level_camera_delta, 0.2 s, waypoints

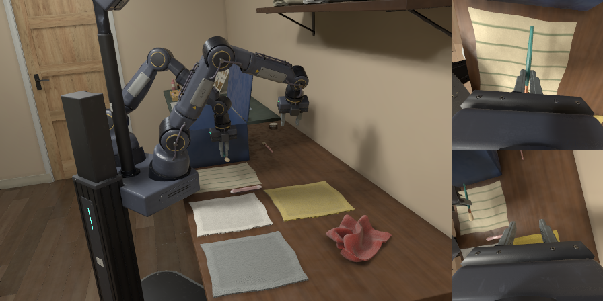R 220 448 1549, -7 87 49, 100 4 6, 49. L -56 598 1655, -4 99 13, 98 1 20, 9. Base. Camera 711, -3 33 94, 100 8 0

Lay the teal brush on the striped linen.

R509510530507491499497 L511547502500500500497 B500500500
